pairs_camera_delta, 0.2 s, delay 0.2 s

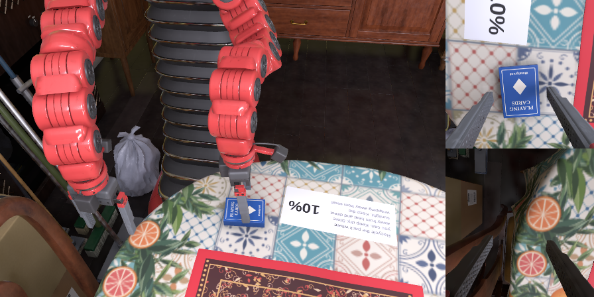R -231 158 767, 5 71 70, 98 11 -18, 80. L 52 117 827, 15 71 68, -8 70 -71, 80. Camera 717, -5 -71 -70

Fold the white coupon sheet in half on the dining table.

R: position x=+1 y=+0 z=+0 | L: position x=+45 y=-12 z=-8 rotation rx=-2.1 ry=-14.2 rz=-10.8
